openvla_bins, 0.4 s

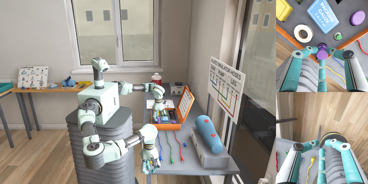R 62 418 993, 3 93 35, -96 -7 27, 21, tips 0 -18 147, 16 9 147, -16 10 147. L 165 217 1498, 3 94 35, 97 5 -22, 28, tips 0 22 146, 19 -10 147, -19 -11 146. Base. Camera 828, -3 -93 -35

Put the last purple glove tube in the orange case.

128 128 128 128 128 128 37 128 128 128 128 128 128 128 128 128 128 135 131 128 128 128 23 128 128 128 128 128 128 128 128 128 128 128 128
